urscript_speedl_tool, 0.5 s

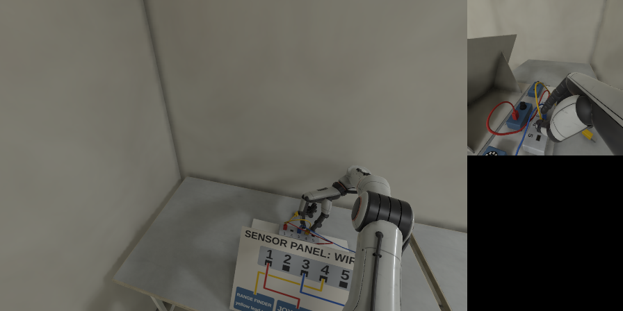R 320 723 498, -28 79 -54, -95 -13 30, 5, tips 21 47 176, 22 86 178, 9 62 102, -14 57 91, -31 56 81. Base. Camera 815, 0 58 81, 100 0 0

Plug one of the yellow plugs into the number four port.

speedl(in_tool([0.000, 0.000, 0.000, 0.00, 0.00, 0.00]), a=5)
rq_move(255)
set_thumb([0.001, 0.012, 0.000])
set_index([0.003, -0.016, 0.002])
set_middle([0.000, 0.000, 0.000])
set_ring([0.000, 0.000, 0.000])
set_little([0.000, 0.000, 0.000])
set_base([0.000, 0.000, 0.000])
